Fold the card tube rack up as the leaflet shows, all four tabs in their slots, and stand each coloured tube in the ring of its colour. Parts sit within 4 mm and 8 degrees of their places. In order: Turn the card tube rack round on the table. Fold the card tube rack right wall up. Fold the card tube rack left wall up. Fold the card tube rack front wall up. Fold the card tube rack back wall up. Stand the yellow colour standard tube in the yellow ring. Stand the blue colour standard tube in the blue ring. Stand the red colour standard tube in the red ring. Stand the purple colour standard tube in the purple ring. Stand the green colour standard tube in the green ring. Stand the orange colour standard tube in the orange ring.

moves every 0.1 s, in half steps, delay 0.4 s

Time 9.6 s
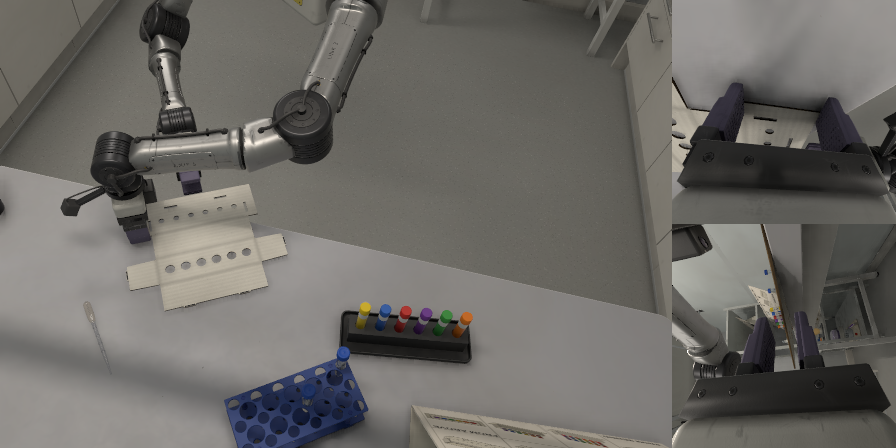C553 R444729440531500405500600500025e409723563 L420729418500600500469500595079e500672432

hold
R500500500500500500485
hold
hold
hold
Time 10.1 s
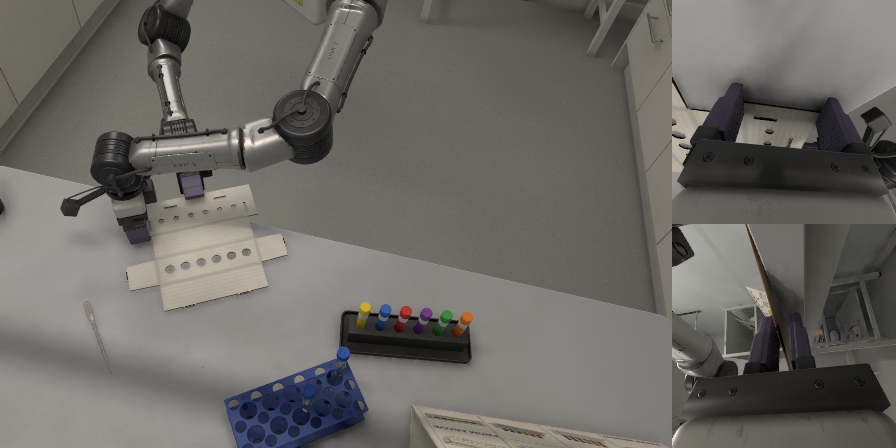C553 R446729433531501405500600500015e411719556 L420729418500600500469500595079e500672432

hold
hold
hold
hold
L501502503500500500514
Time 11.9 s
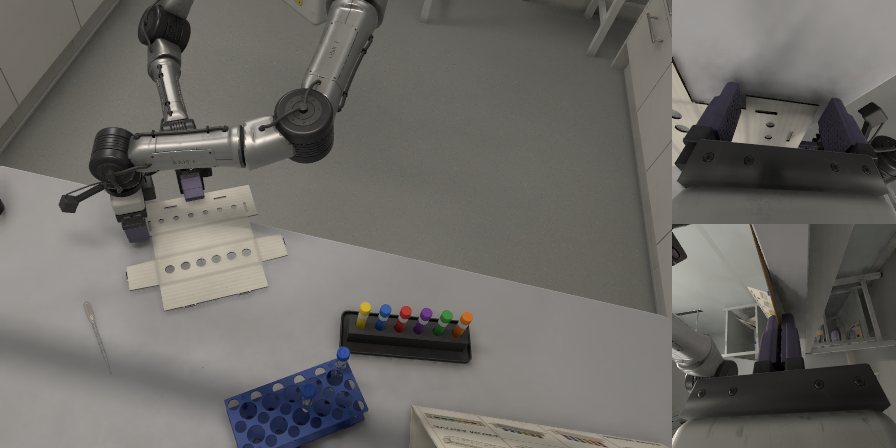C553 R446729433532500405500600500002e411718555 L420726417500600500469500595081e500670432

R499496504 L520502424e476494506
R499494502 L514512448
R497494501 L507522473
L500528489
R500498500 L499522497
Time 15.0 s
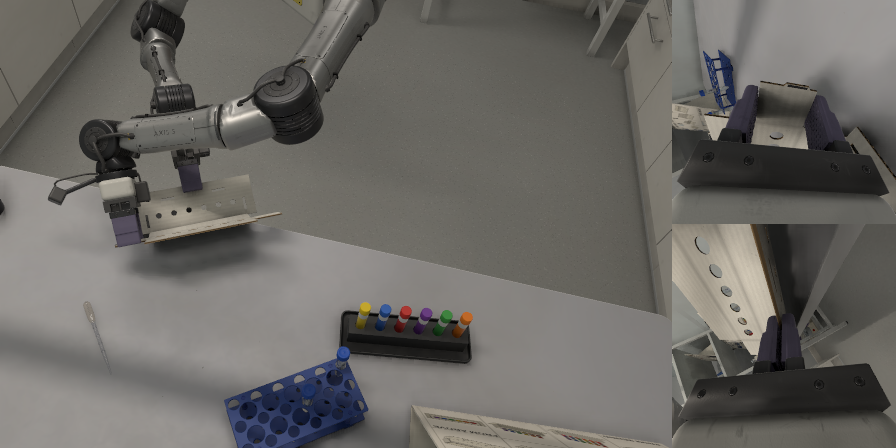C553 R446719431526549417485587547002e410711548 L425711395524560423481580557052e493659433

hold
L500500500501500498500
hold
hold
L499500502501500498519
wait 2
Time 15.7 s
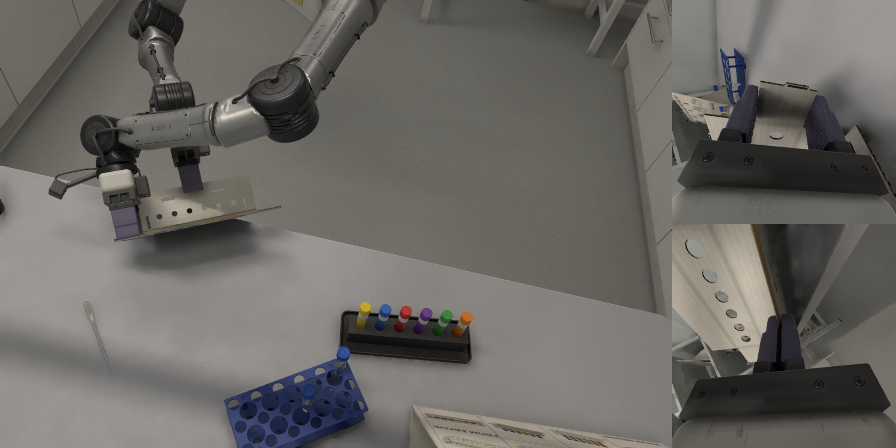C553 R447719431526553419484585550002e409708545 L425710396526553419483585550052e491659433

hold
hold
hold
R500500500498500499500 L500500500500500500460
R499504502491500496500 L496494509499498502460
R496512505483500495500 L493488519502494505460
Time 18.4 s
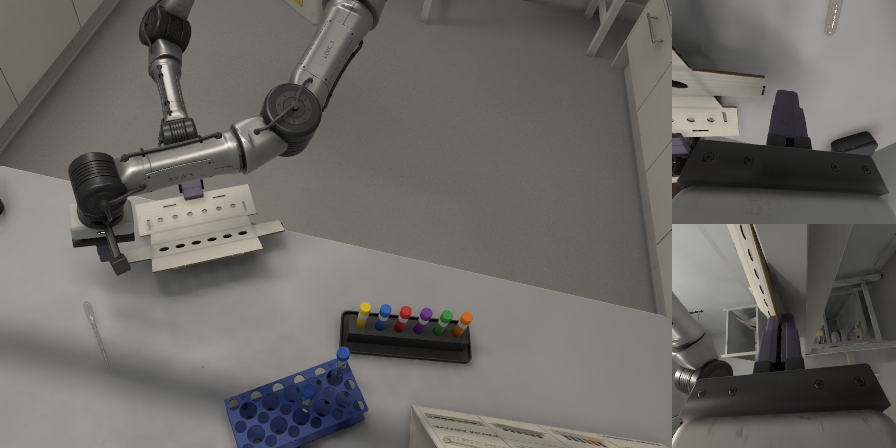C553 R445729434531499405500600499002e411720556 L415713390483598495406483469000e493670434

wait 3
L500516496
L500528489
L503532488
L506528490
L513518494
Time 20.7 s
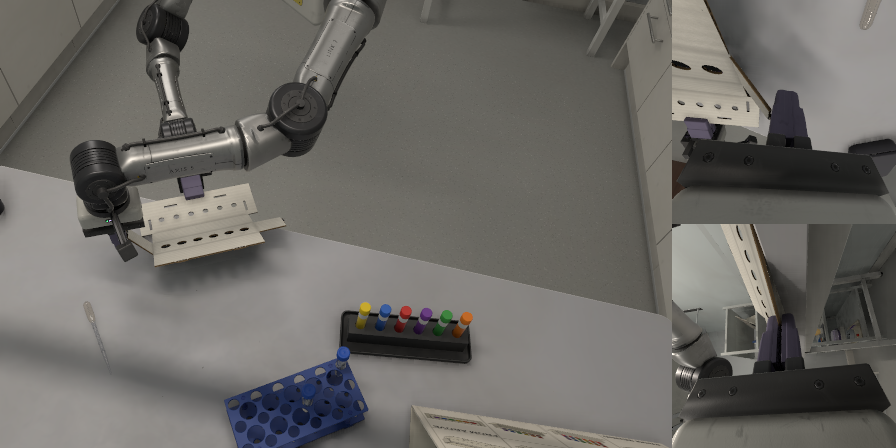C553 R446729434532499405499600499002e410718556 L422710395498600499405498469000e495668433

R498508499503502499500 L539520494
L544532487
L545544484
L541552484
L530554488
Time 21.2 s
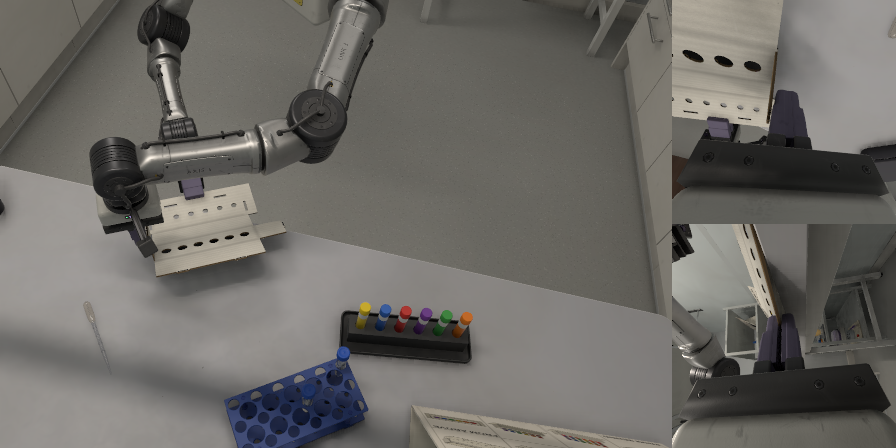C553 R446729434532499405499600499002e410719556 L430711397500600500405500469000e503669431

L520550493
L512538498
L506524500
L504512501
hold
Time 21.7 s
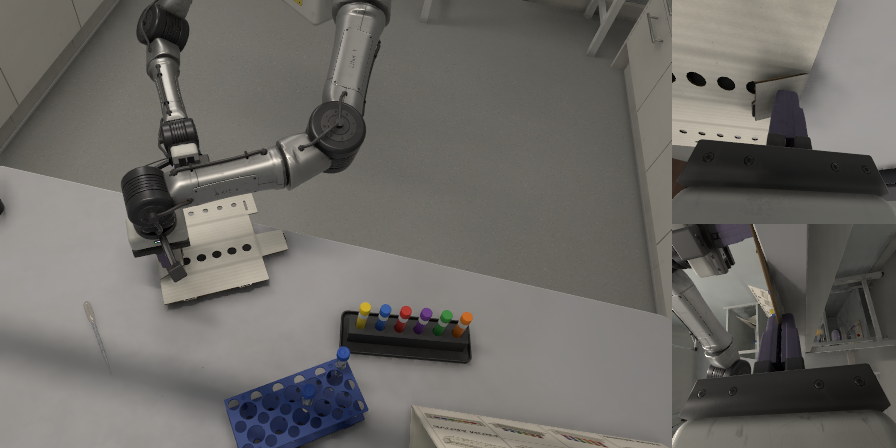C553 R446729434532499405500600499002e410719556 L440723393500600500405500469000e512675430

hold
hold
hold
hold
hold
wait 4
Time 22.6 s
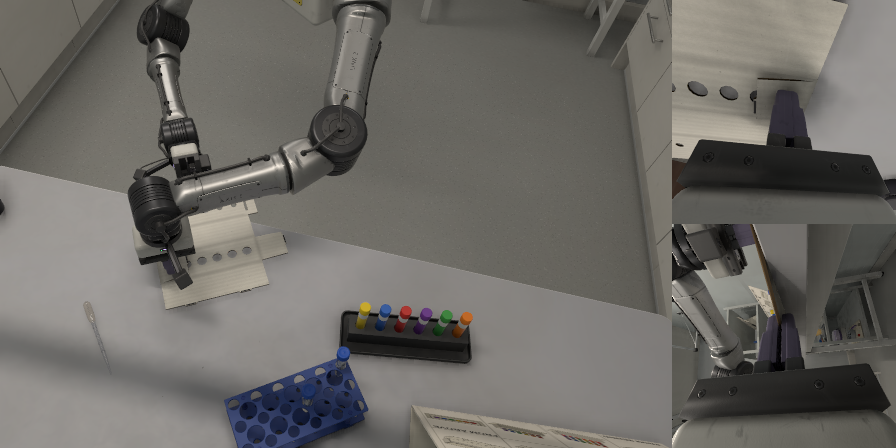C553 R446729434532499405500600499002e410719556 L441727393500600500405500469000e514677431

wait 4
L501498503
L498472506e500480494
L491444507500500500534
L482424502
L477426499
L475442497
L478462496
L483482493
L486496497
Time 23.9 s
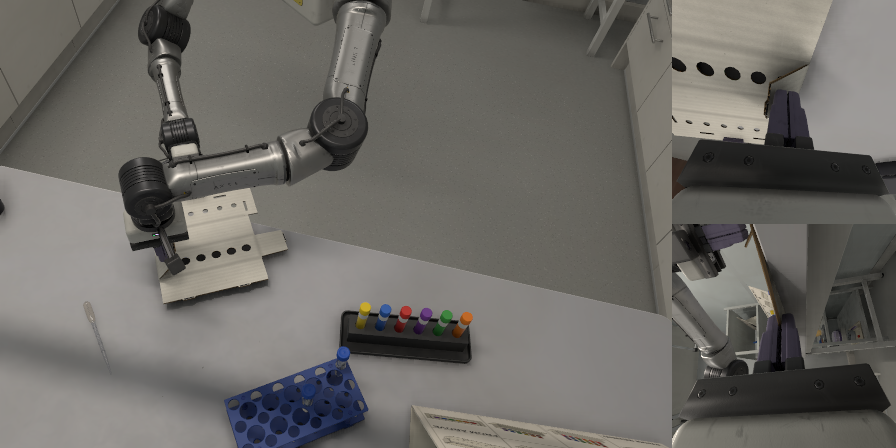C553 R446729434531499405500600499002e410719556 L439715394500600500405500469004e513672430

L492502499
R497508501504500500514 L498504499
R497508501504500500510 L500524500
L502546501
L501554503
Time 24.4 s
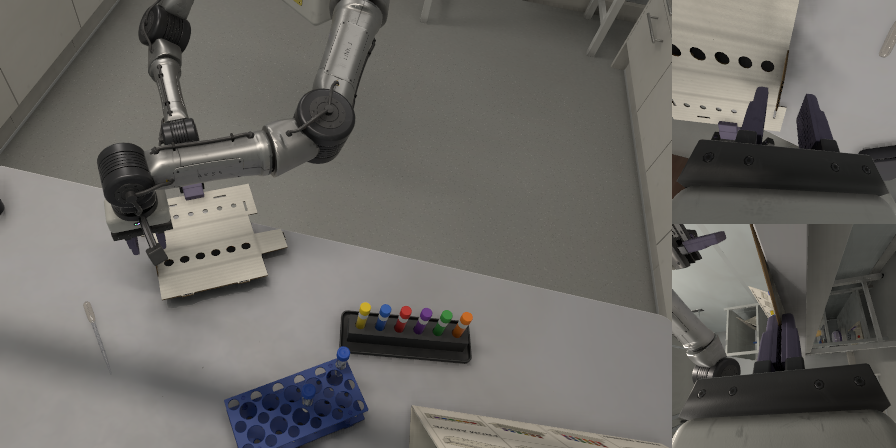C553 R446729434531499405500600499002e411719556 L434708392500600500405500469034e507668430

L499546502500500500486
L497530501
R501498498 L498516499
L501506498
hold
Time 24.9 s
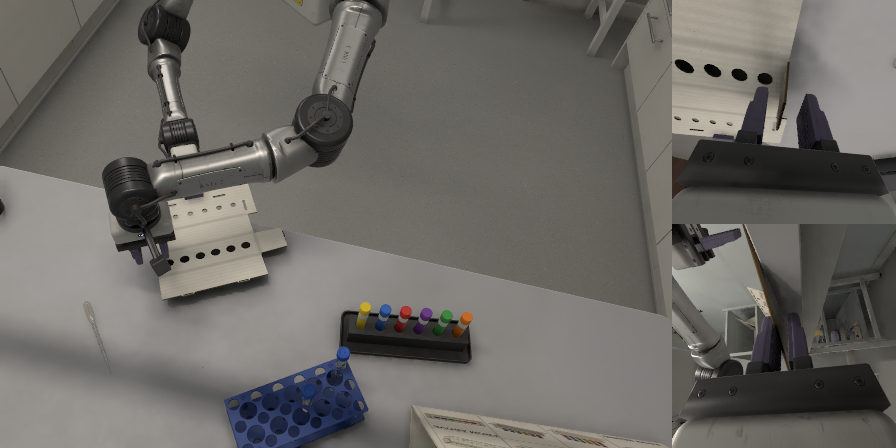C553 R445730434531500405500600500012e410719556 L434717392500600500405500469034e506671431

L502500501500500500480
L500500500
hold
hold
hold
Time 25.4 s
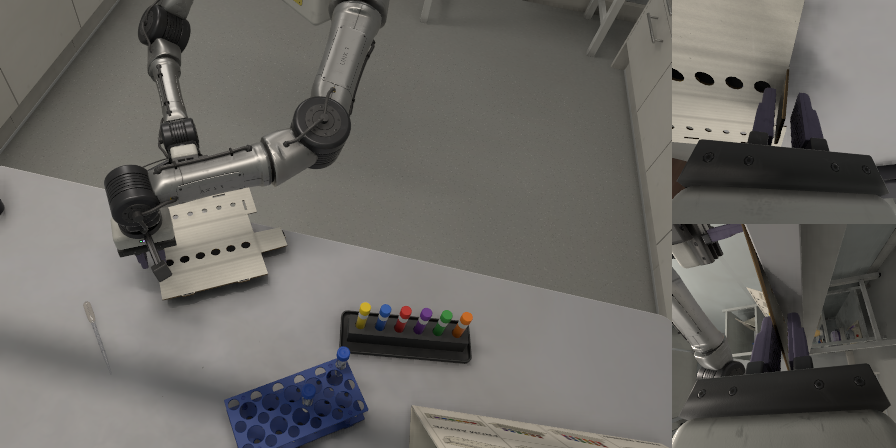C553 R445730434531501405500600500012e410719556 L434720392500600500405500469015e506673431

hold
R500500500500500500488 L500500500500500500517
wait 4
R500504500
hold
hold
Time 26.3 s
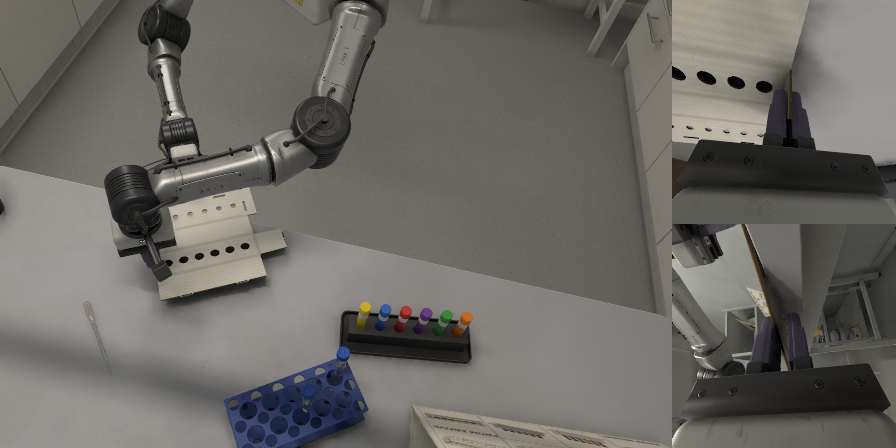C553 R445730434531501405500600501012e410719556 L434720392500600500405500469003e506673431

L502482501
L502460501
L499434497e501464492
L502422501501500498480
L534440511501500496500
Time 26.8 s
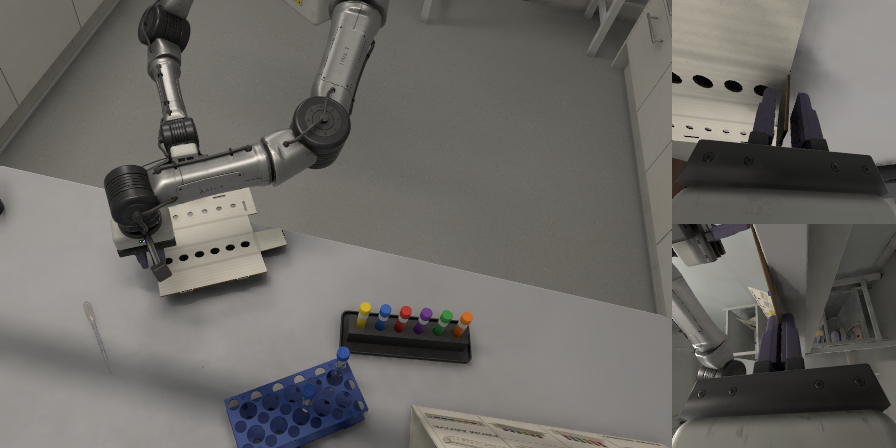C553 R445729434531499405499600499002e410719556 L434720392500600500405500469019e506673431

L576470526502498494500
L609492535503498493500
L622502540504500491500
L629506545504500489500
L630504545504500489500e625488511
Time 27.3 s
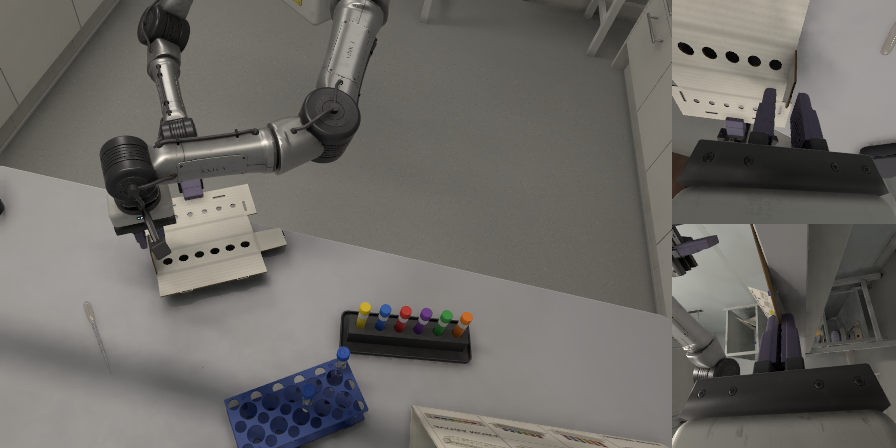C553 R445729434531500405499600499002e411719556 L438704394501600500405501469019e509666429

L634504547506500490500e626474518
L632506546506498490500
L623512542504498489500
L604520535504500491500
L567542522
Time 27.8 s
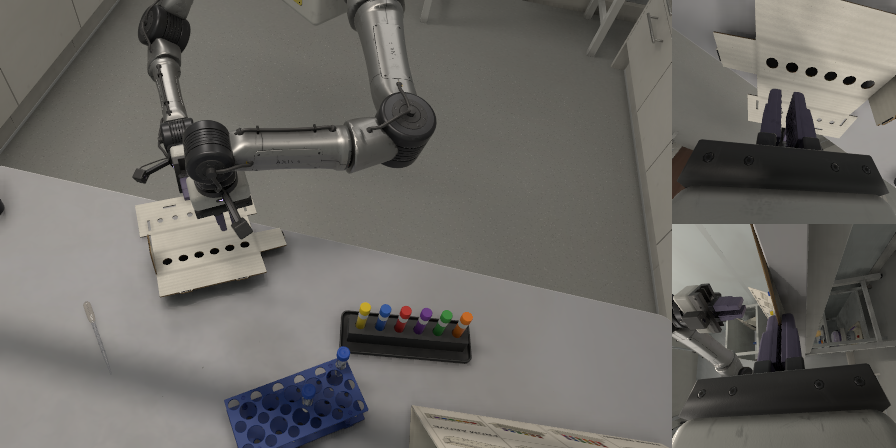C553 R445729434531499405500600499002e411719556 L471704405510600502406510469005e541666429

L530560510
L509558504
L503540499
L500522500
hold
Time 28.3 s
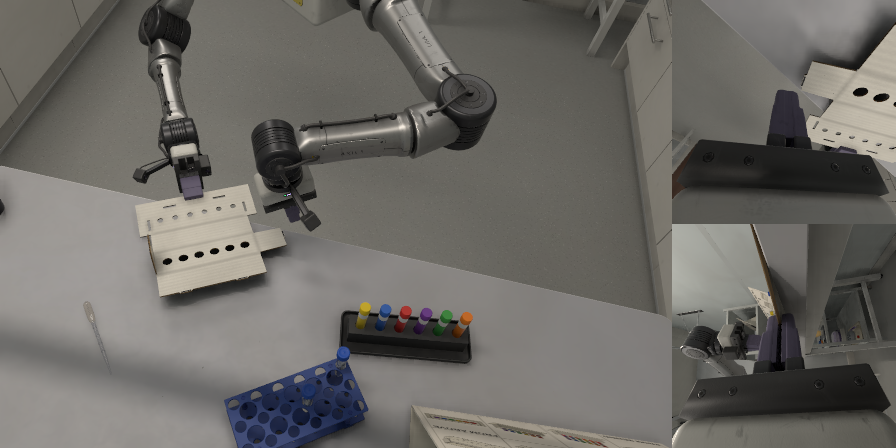C553 R445729434531499405500600499002e411719556 L497711413516599505407517469000e566660436

hold
hold
L504516495
L507532492501500498500
L507540494
L502534494
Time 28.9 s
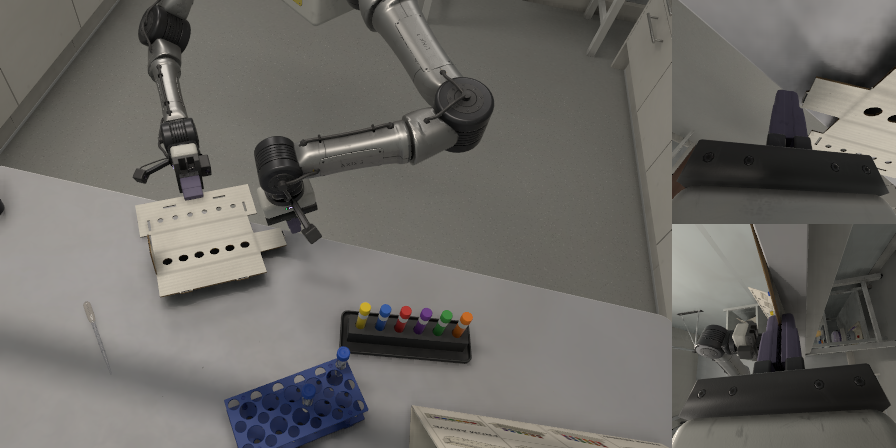C553 R445729434531499405500600499002e411719556 L497718413516599505407517468000e567662436

L495522496
L491506496
L490498498
L491494501
L492484503
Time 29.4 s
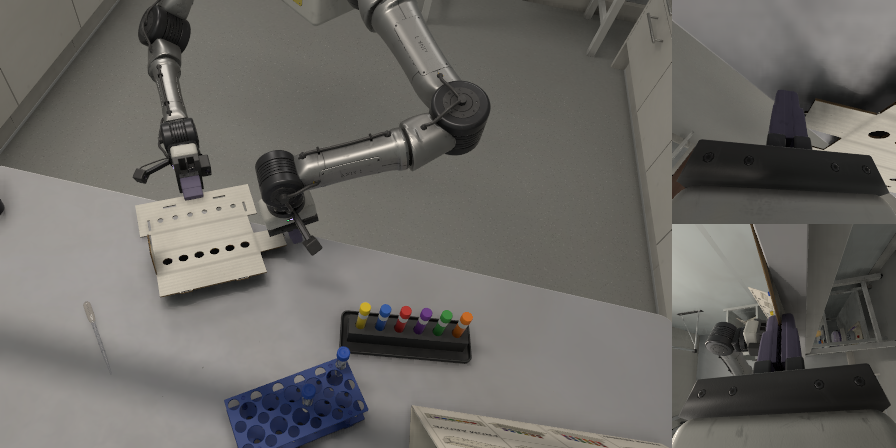C553 R445729434531499405500600499002e411719556 L498725412517598506407518469000e566664436

L491472507499502502500
L489470506498502506500
L488472504498500510500
L481472503496498516500
L476470501495500517500
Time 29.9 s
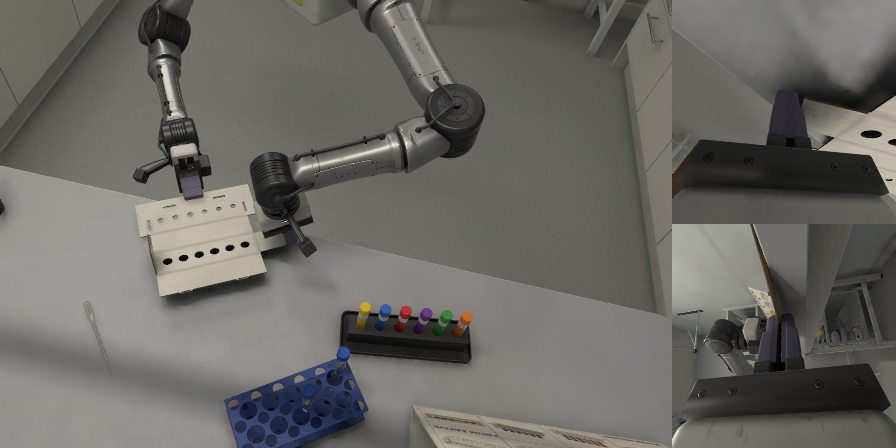C553 R445729434531499405500600499002e411719556 L495725411517598506407518469000e564665435

L475474499494500515500
L473480498495500513500
L472490495
L469498492
L468504489
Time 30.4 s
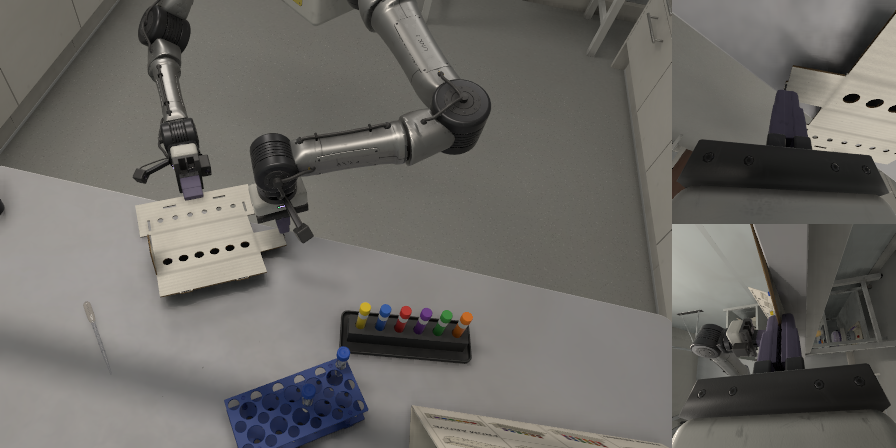C553 R445729434531499405500600499002e411719556 L491716412507600502405507469000e565663436

L470506488
L472514484
L471524480e465512490
L471534480e469510492
L474538479499500502500e470518494
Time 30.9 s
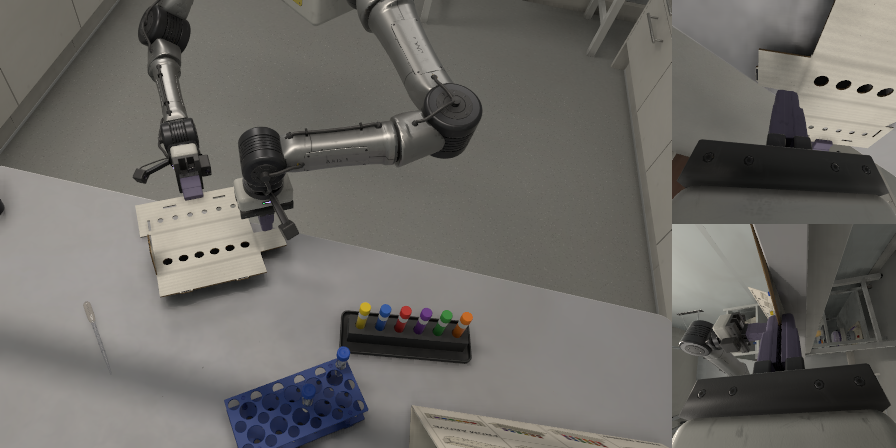C553 R445729434531499405500600499002e411719556 L483714410501600500405501468000e561665434

L480542486e475520497
L486538492
L493528497
L497520501
L499512502
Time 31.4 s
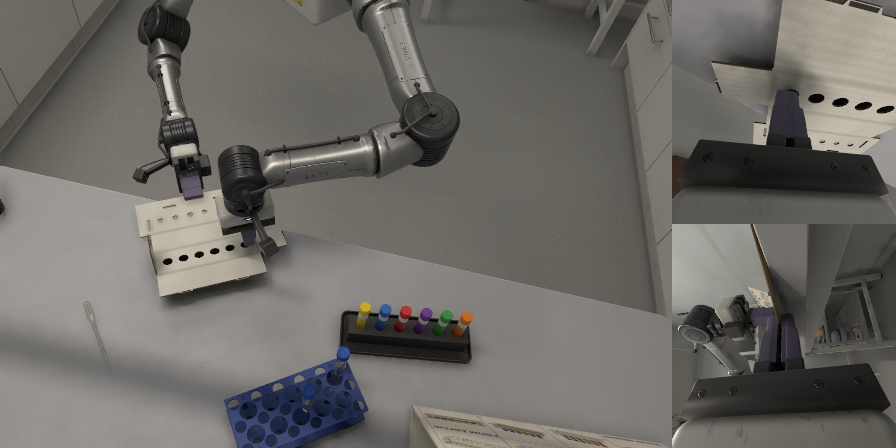C553 R445729434531499405500600499002e411719556 L475721405500600500405501469000e552669432

hold
hold
hold
hold
hold
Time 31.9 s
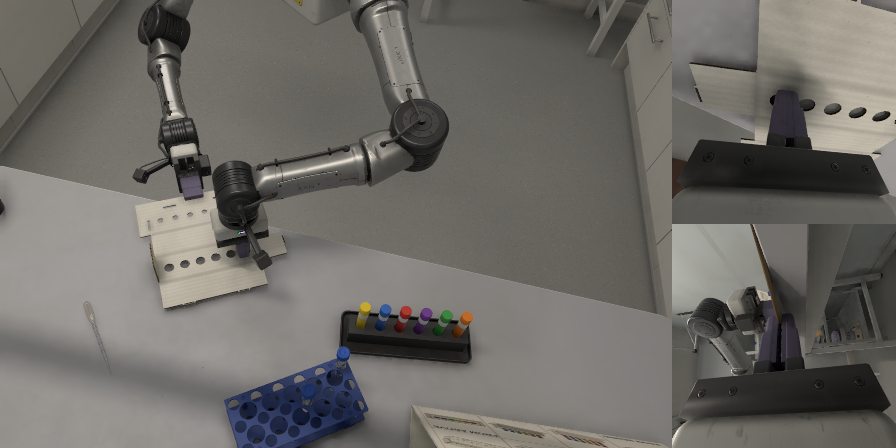C553 R445729434531499405500600499002e410719556 L473728404500600500405500468000e549672431

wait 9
L501496503
L505470504
L510442506500500500534
L514424508
L519424507
L520442508
L520462508
L516482509
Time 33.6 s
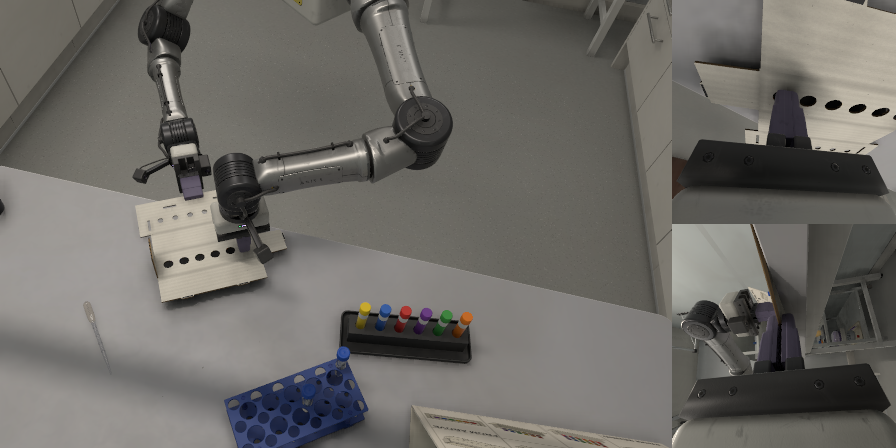C553 R445729434531499405500600499002e411719556 L474721405500600500405500468000e551669431

L512494507
L507500505
R499508502503500499515 L504504501
R499508502503500499510 L502524501
L500544500
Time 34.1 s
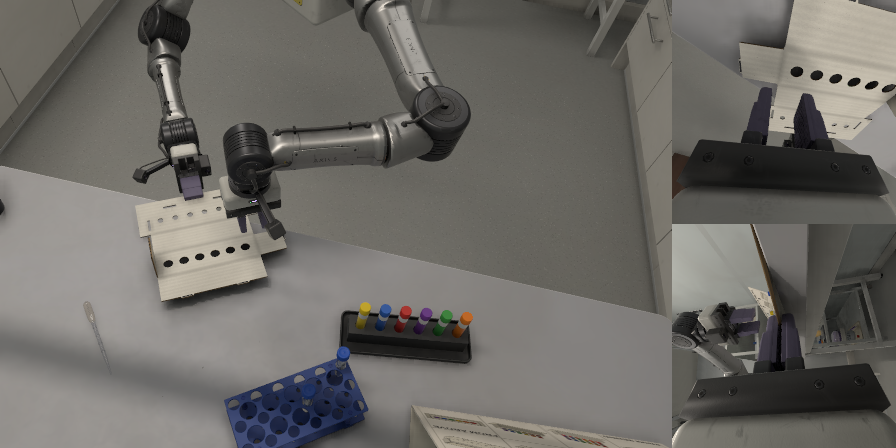C553 R445729434531499405500600499002e410719556 L478708406500600500405500468032e556664432

L499552502
L499546504500500500486
L499532502
L500518500
hold
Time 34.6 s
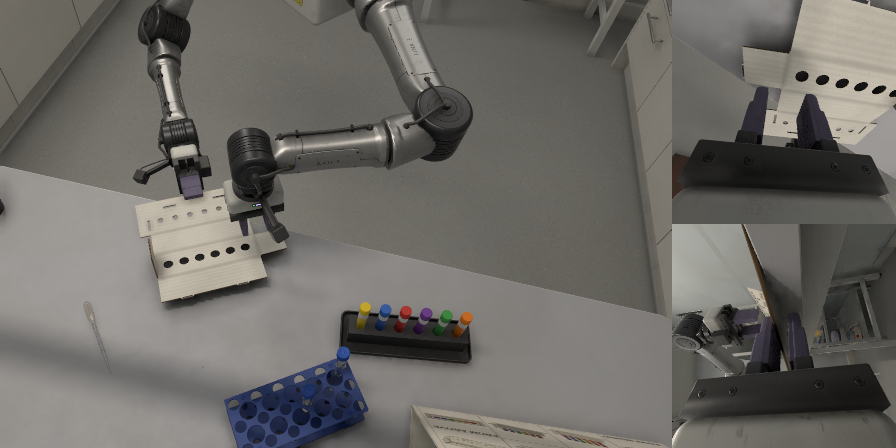C553 R445730434531500405500600500017e410719556 L479712407500600500405500468034e557665433

hold
L498500499500500500480
hold
hold
hold
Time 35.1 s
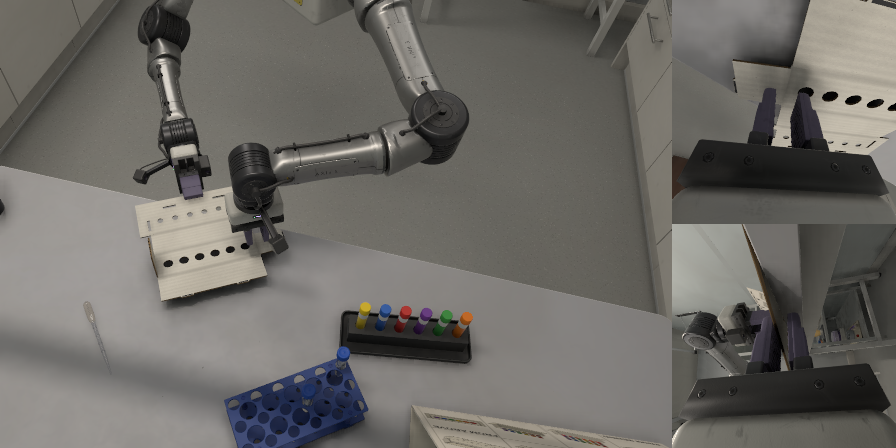C553 R445730434531500405500600500012e410719556 L479720407500600500405500468020e557668433

hold
hold
R502500501500500500488 L500500500500500500520
hold
hold
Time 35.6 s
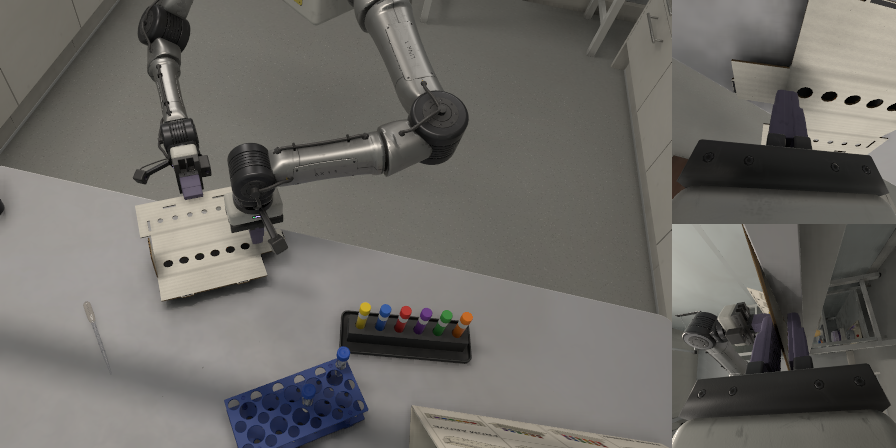C553 R445730434531500405500600500012e410719556 L479720407500600500405500468000e556668433

hold
hold
L502500501
hold
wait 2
L507492505501500498480
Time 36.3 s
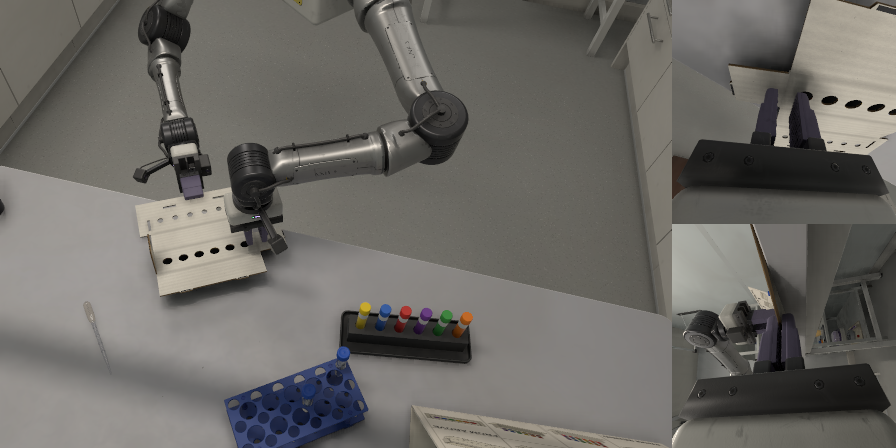C553 R446729434531499405500600499002e411719556 L479720407500600500405500468020e556668433

L515486510501500496500
L533486515504500491500
L550490520506500485500
L563496521507500483500
L565502521507500483500
L552508516505500487500
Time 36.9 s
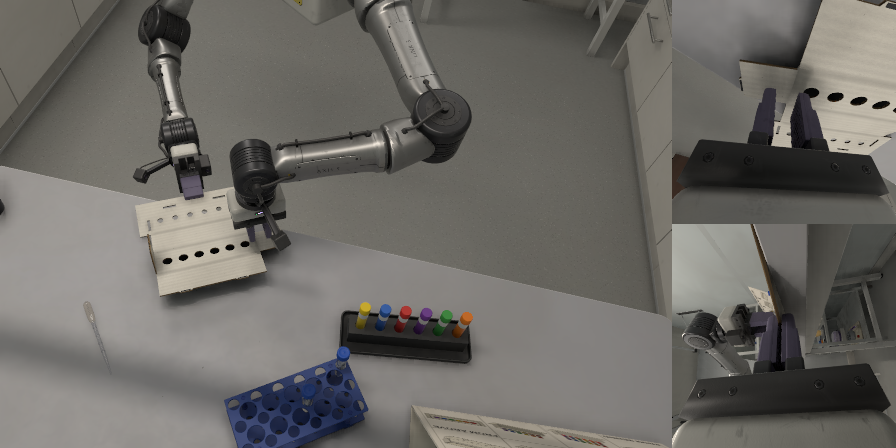C553 R446729434531499405500600499002e411719556 L481718409502600501405503468020e557667433

L535514510503500493500
L517522500501500496500
L507528494
L501532492
L500530494
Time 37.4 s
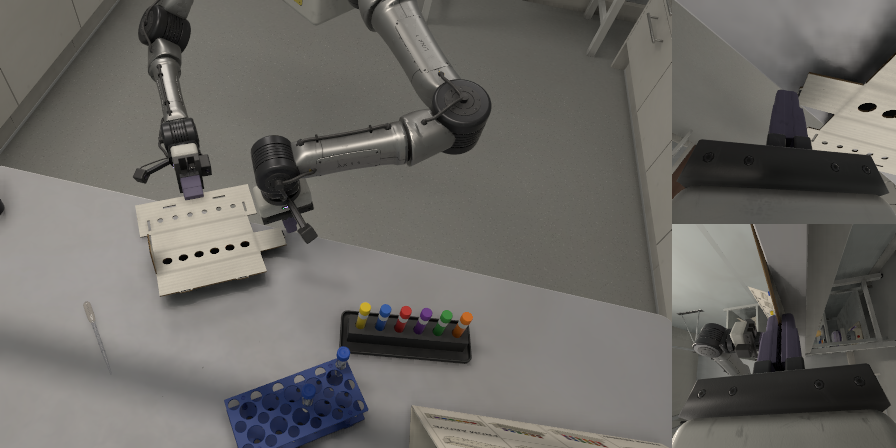C553 R446729434531499405500600499002e411719556 L496718413515599506406516469000e565663436

L494518493
L490506494e487502495
L487500495e488496493
L491498496e491500496
L496494500
